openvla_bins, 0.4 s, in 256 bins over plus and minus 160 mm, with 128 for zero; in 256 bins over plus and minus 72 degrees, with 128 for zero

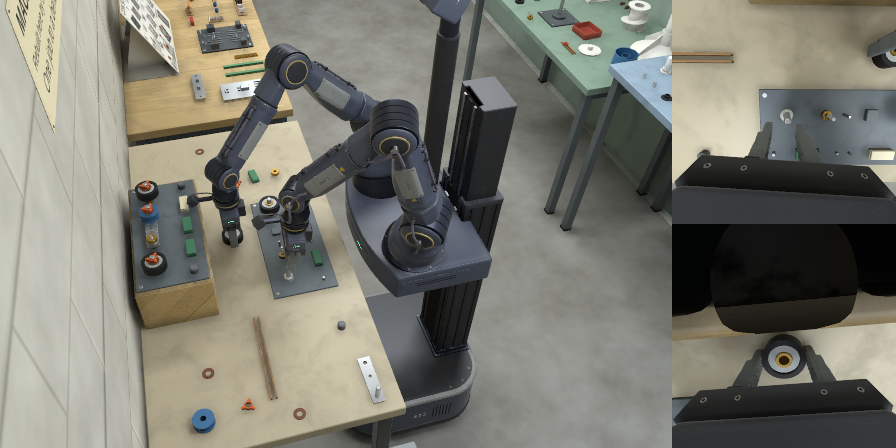R -286 30 1775, 0 70 71, -26 -69 68, 57. L -115 89 1616, -12 71 70, -18 -70 69, 32. Camera 1304, 0 -70 -71

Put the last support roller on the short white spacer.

129 122 121 128 128 128 109 163 144 104 128 110 107 121
